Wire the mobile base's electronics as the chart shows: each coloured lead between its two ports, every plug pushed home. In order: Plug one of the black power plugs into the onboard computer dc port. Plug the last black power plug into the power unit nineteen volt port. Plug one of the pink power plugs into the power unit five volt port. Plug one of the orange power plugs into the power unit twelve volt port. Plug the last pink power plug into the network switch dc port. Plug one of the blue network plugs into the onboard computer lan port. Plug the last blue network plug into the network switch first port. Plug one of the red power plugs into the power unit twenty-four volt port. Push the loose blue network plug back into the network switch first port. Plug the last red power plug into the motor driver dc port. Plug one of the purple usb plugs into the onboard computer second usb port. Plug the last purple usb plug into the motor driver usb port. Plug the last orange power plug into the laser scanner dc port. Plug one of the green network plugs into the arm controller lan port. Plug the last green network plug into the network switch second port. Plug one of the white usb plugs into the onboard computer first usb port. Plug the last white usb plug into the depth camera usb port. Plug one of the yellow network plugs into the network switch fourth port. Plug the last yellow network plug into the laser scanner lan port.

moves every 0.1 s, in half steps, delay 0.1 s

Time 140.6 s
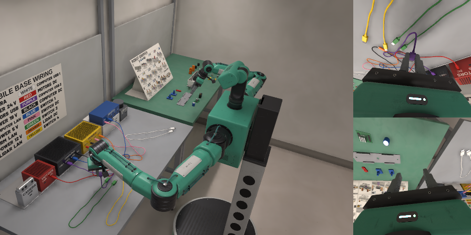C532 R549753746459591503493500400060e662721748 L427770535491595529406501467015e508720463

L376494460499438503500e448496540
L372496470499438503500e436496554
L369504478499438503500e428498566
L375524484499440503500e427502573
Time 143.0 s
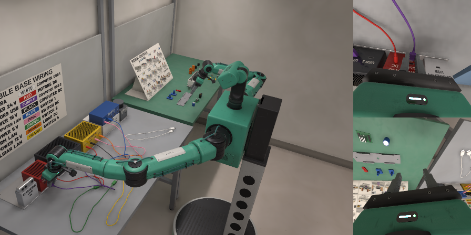C532 R549753746459591503493500400060e662721748 L371783527471595512461500408015e477724496

L486498504
L485498506501500502500
L485498506
L482500508502500504500
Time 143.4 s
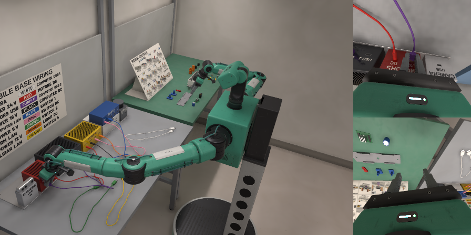C532 R549753746459591503493500400060e662721748 L368783528471595512461500408015e475725501

L480500509
L485500506
L487500506
hold
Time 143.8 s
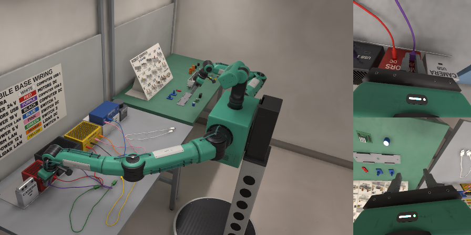C532 R549753746459591503493500400060e662721748 L367783528472595512461500408015e473725504

hold
L496500502
L504500500502500504500
L504498500
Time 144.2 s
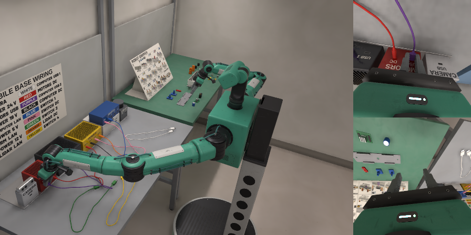C532 R549753746459591503493500400060e662721748 L367783528471595512461500408015e474725504

hold
L503498503
hold
L503498503500502500514
hold
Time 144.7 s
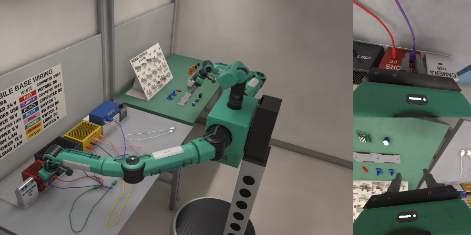C532 R549753746459591503493500400060e662721748 L367783528470595512461500408015e474725502

hold
L504494498500500500494
L506488498
L513472494
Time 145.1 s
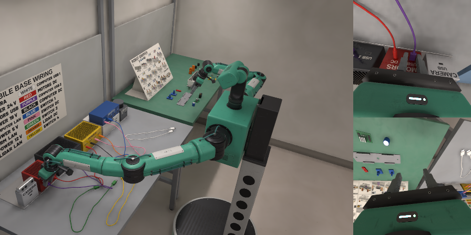C532 R549753746459591503493500400060e663721748 L367782529471595512461500408023e474725502

L524458490
L540454492500508500500
L552464495500518500500
L558480508499536498504e527488456
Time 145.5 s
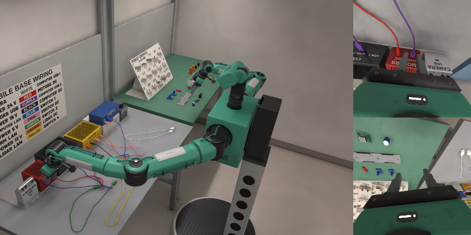C532 R549753746459591503493500400060e663721748 L373775527471595513457500410023e478722495

L560490522498552496500
L564496533498562494500
L569500533498566494503
L570498535498568496500
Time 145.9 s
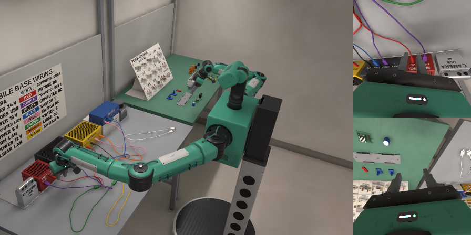C532 R549753746459591503493500400060e662721748 L386773532480596521427500432023e483721487

L569496533497568497504
L569496533495568498500
L568498532495568498500e509494490
L567498530497568497500
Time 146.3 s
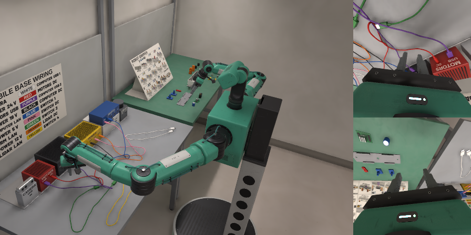C532 R549753746459591503493500400060e662721748 L400773539493597525403499474027e486722483

L567496530497568499500
L569496529496568500500
L567496528496566500504
L567496528496566500500
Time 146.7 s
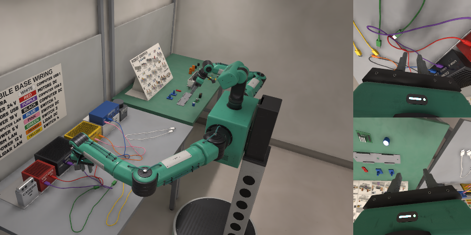C532 R549753746459591503493500400060e662721748 L414772546505597522403500524028e488722481

L567496530496568502500
L567496528496568502500e498492501
L566498526496566502500
L564498527497566503500
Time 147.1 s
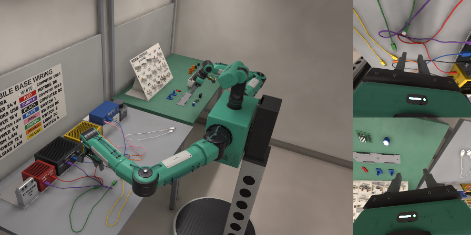C532 R549753746459591503493500400060e662721748 L427772552513598514426500567031e488721480

L564500527497568503505
L561506526499568503500
L561514526499566503500
L559522525500566504497
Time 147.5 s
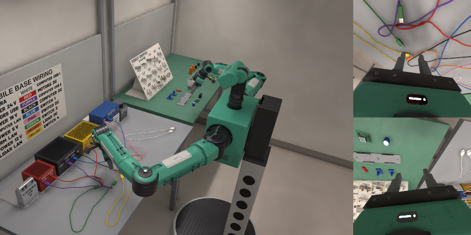C532 R549753746459591503493500400060e662721748 L440773558515599506467500594036e488721480

L554528525500566504500e494504507
L549530522500562504500e494504507
L544526520502554504500e493504509
L532518514501540502500
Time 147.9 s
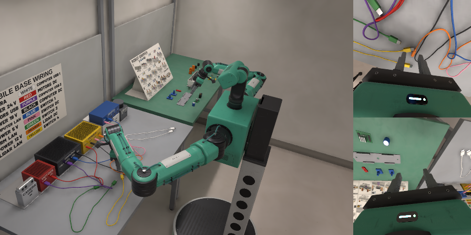C532 R549753746459591503493500400060e662721748 L451779563513599498512500599033e487722481

L523510508501526502500
L512504503500512500500
L504502500500504500500
hold
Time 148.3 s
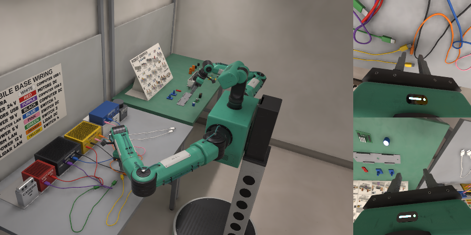C532 R549753746459591503493500400060e662721748 L455781565511599496529500596033e487723482

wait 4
L501498497
hold
hold
hold
L504502498499500492496
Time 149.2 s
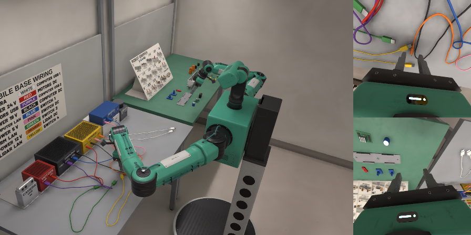C532 R549753746459591503493500400060e662721748 L455781565511599497529500596033e487723482

L506504498495500485489
L506510498492502477500
L507512497490502472495
L507512497492502471500
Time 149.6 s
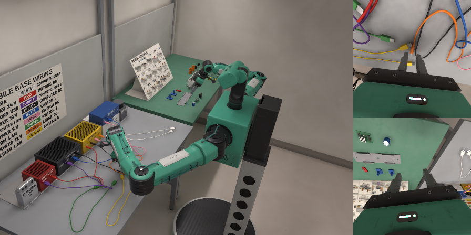C532 R549753746459591503493500400060e662721748 L456783565524597493530500596017e485724485

L507510497493500475500
L509516496495500483500
L513524494496500491500
L515530494
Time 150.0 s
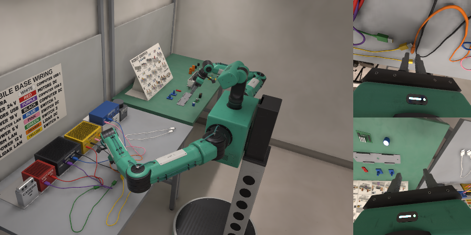C532 R549753746459591503493500400060e662721748 L457786564539591488530500595017e481726490

L515528494500500500503
L507518491
L498508490500500500496
L491502489
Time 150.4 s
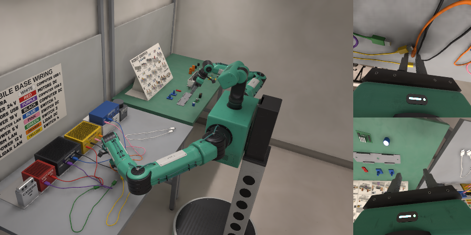C532 R549753746459591503493500400060e662721748 L459791563540591488530500595018e482729489

L490502487
L493500490
hold
hold
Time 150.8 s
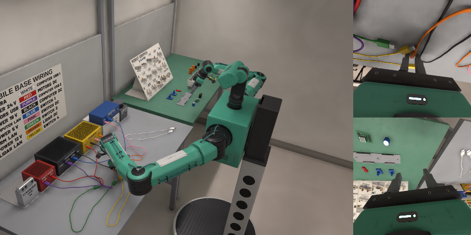C532 R549753746459591503493500400060e662721748 L457792561540591488530500595016e483729488

hold
L498500501500506500500e493496509
L494502502500512500500e489496516
L493502505500514500500
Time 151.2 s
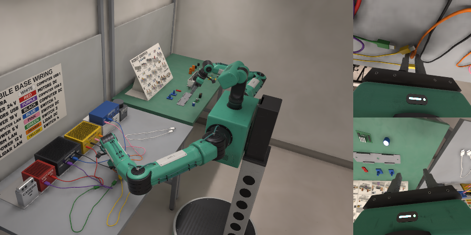C532 R549753746459591503493500400060e662721748 L457792561540591487532500595016e482728489

L494502502500510500500
L498502501501506502500
hold
hold
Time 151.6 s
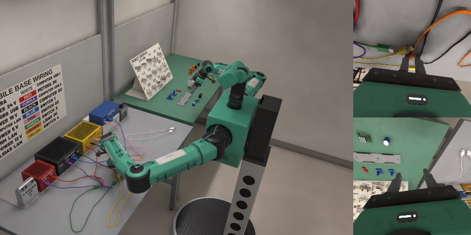C532 R549753746459591503493500400060e662721748 L456792562538591484539500592016e481728491

L501498497500500500484
hold
hold
hold
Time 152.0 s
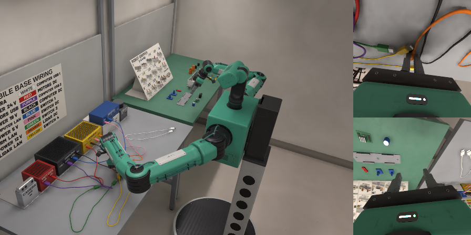C532 R549753746459591503493500400060e662721748 L456792562538591484539500592010e481728491

hold
hold
L501476502500496500500
L499450509500490500500
L501428532500474500500
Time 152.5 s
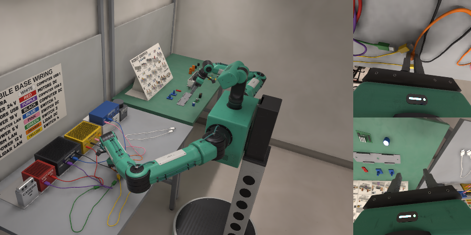C532 R549753746459591503493500400060e662721748 L456789562539591485537500593010e481728491

L502420556500454500500e486476519
L502416571500438500500e485474522
L500414576500432500500e485472522
L499414579502430499500
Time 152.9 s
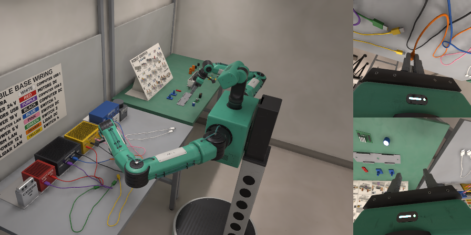C532 R549753746459591503493500400060e662721748 L456773574541591499502500600010e479723493

L497416580502430499500
L498422586502430499500
L499434590500430500500e485470530
L500456600500430500500
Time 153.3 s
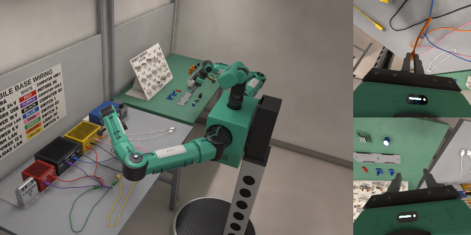C532 R549753746459591503493500400060e662722748 L455756592537591519453500588010e476718498

L500476611502428499500
L498492616502428499500
L496494617501430502500e477482562
L497498619501430502500e477472573
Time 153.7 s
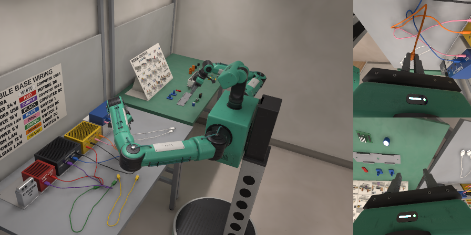C532 R549753746459591503493500400060e662721748 L454752616523591535416501554010e472714507

L497498619501430502500
L496500617503428501500
L495502615503428501500
L495508609501430502500e489468605
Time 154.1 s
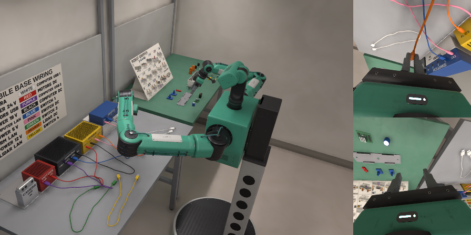C532 R549753746459591503493500400060e662722748 L453752641502591542400500505010e467708524

L494514607500430500500e494472612
L496532602501430502500e499484618
L498550597501430502500e506494624
L498562592501428502500e512504630
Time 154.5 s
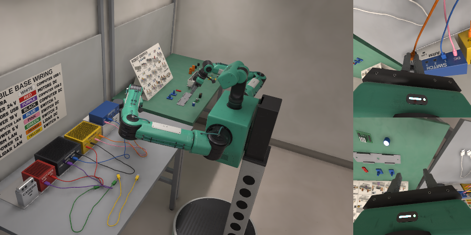C532 R549753746459591503493500400060e662721748 L452757664482591537410500456010e466703547

L497566589501428502500e520516633
L498570586499430503500e530528640
L494570583499434503500e539538636
L482566569501450502500e538544614
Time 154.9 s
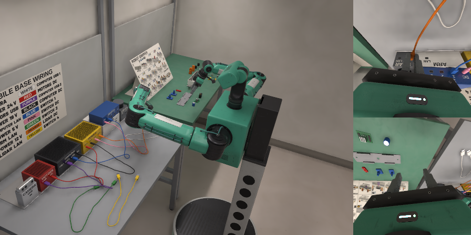C532 R549753746459591503493500400060e662721748 L451770683466591523443500418010e469705574

L465556550501468502500e533544582
L460540528501484502500e523538553
L464528513e515530535
L479514502
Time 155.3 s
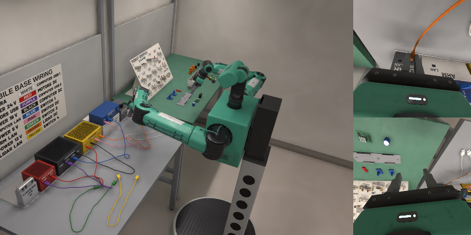C532 R549753746459591503493500400060e662721748 L444781693462591516462500408010e476713592

hold
hold
hold
L499498498
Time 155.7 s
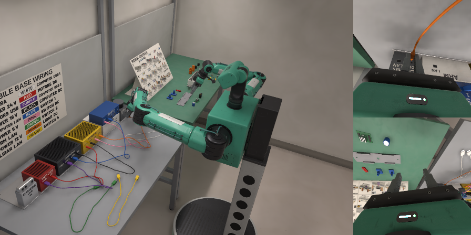C532 R549753746459591503493500400060e662721748 L443782693461591516461500408010e476715593

L495498498
L487498499
L482498499
L483498501
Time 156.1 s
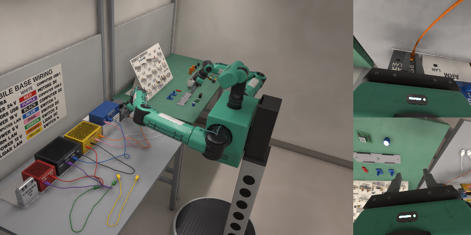C532 R549753746459591503493500400060e662721748 L441782694461591516461500408010e477715594

L486498504
L487496506
L485496506
L483496507503502503500
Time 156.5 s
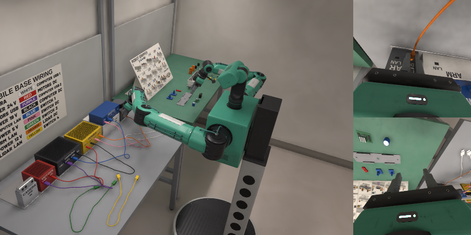C532 R549753746459591503493500400060e662721748 L438783694462591515461500408010e478716595

L483496507
hold
hold
hold
L499496498501500502500
